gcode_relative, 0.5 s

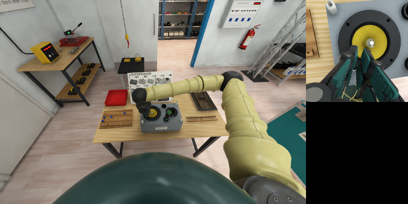R 565 0 184, 23 -11 -97, -42 -91 1, 10. Base. Head -5 48. Camera 129 -8 781, 67 -6 -74, -9 -100 0

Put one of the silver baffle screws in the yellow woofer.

G91 G1 X-2.2 Y2.0 Z-13.4 A0.0 B0.0 C0.0 S0.0
